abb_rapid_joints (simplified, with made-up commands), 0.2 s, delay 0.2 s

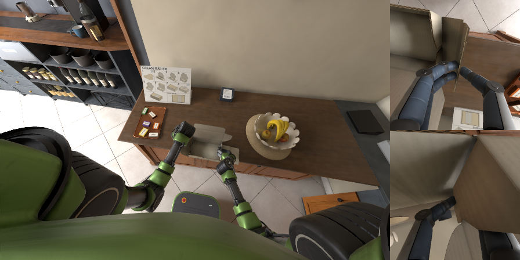R joints -23 -15 91 -52 -51 -33, 497 -113 26, 70 31 -65, -25 95 19, 0, tips 0 -5 144, 12 9 146, -12 9 147. L joints -15 -1 102 -36 -100 -75, 483 168 102, 19 -10 -98, -3 99 -11, 2, tips 0 16 144, 12 -2 144, -12 -3 144. Torso joints 764. Base. Camera 99 12 924, 50 9 -86, 18 -98 0
T_ROB_R: MoveAbsJ [-23.5,-14.7,90.6,-52.2,-51.4,-33.2], v10, fine, tool0;
T_ROB_R: g_MoveTo 0.0;
T_ROB_R: Set_thumb [0.0,-4.7,144.3];
T_ROB_R: Set_index [11.5,8.7,146.2];
T_ROB_R: Set_middle [-11.5,8.6,146.6];
T_ROB_L: MoveAbsJ [-15.4,-1.0,101.9,-35.6,-100.3,-74.8], v10, fine, tool0;
T_ROB_L: g_MoveTo 2.0;
T_ROB_L: Set_thumb [0.0,16.4,143.5];
T_ROB_L: Set_index [11.5,-2.4,144.3];
T_ROB_L: Set_middle [-11.5,-3.0,144.1];
Set_torso [764.4];
Set_base [0.0,0.0,0.0];

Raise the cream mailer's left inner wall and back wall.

T_ROB_R: MoveAbsJ [-23.6,-14.7,90.4,-52.6,-51.2,-32.7], v10, fine, tool0;
T_ROB_R: Set_thumb [0.0,21.3,128.3];
T_ROB_R: Set_index [11.5,-16.4,132.3];
T_ROB_R: Set_middle [-11.5,-17.4,131.6];
T_ROB_L: MoveAbsJ [0.0,1.2,104.9,-15.0,-102.0,-91.7], v500, fine, tool0;
T_ROB_L: g_MoveTo 2.9;
T_ROB_L: Set_thumb [0.0,15.4,143.2];
T_ROB_L: Set_index [11.5,-6.5,144.7];
T_ROB_L: Set_middle [-11.5,-6.1,144.4];
